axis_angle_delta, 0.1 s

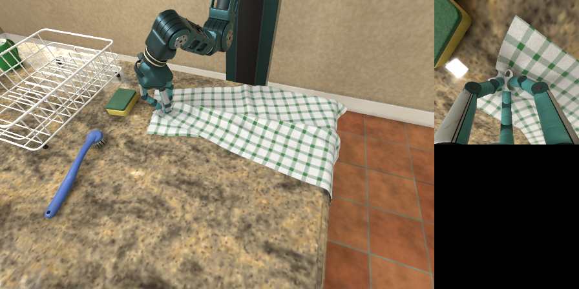R 552 -109 18, 0 0 -100, -37 93 0, 16, tips 0 -14 153, 14 8 154, -17 10 153. Camera 988 247 498, -57 -24 -79, -34 94 -4

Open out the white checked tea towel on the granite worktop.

position: 0.0 0.0 -0.4; rotation: 0.02 1.00 -0.04 0.2; gripper: 0.0; thumb: 0.0 0.6 0.0; index: -0.7 -0.4 -0.1; middle: 0.6 -0.4 -0.1
